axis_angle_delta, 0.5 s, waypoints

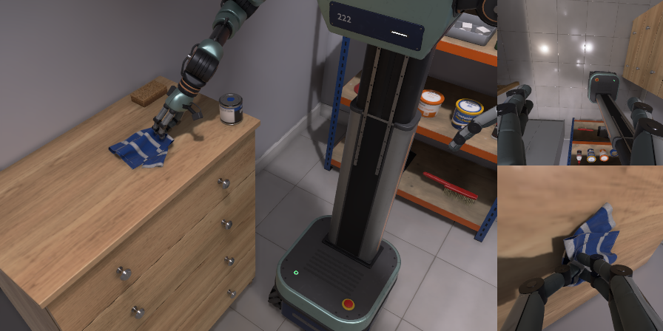R 419 -458 49, 50 -32 -80, 86 11 50, 0, tips 0 -9 145, 12 4 147, -12 4 146. L 411 361 377, 0 0 -100, 0 -100 0, 126, tips 0 75 145, 12 -74 147, -12 -74 147. Camera 1059 356 854, -58 -45 -68, -60 80 -1

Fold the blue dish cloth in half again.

right position: -0.8 1.9 -0.4; rotation: 0.27 -0.24 0.93 13.9; thumb: 0.0 1.9 -1.0; index: 0.0 -1.6 -0.8; middle: 0.0 -1.5 -0.7
left position: 0.0 0.0 0.0; rotation: 0.07 -1.00 0.04 0.1
